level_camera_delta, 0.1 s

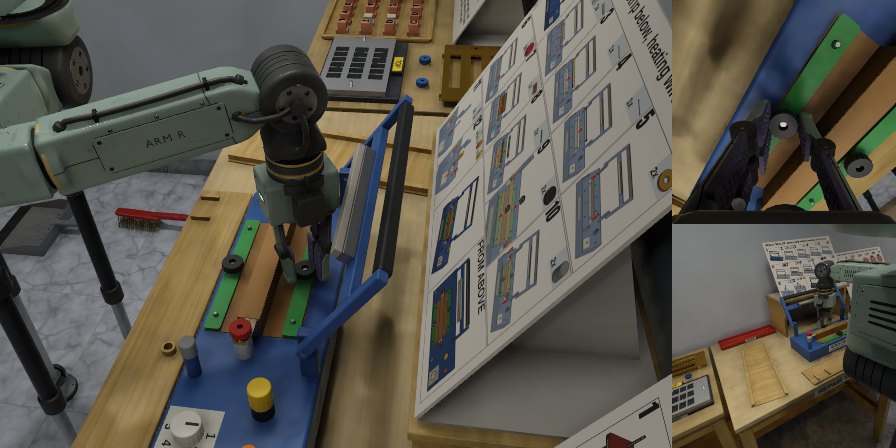R -60 575 610, 0 100 0, -92 0 -39, 25. Base. Camera 660, -2 64 77, 100 4 0

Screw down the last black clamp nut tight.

R499499501500507500491 B500500500
